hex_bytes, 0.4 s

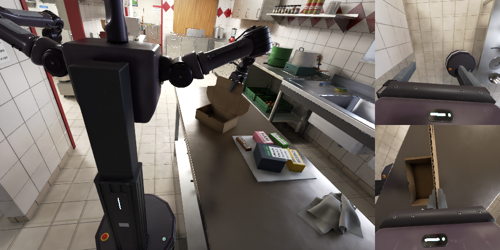R 308 375 1028, -18 97 18, 73 1 69, 2. L -697 361 1007, 0 100 0, 100 0 0, 110. Base. Camera 604, 5 54 84, 100 -8 0

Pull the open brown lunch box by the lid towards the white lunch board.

8038087F77FF80C7FE723800800800800800800000800800800
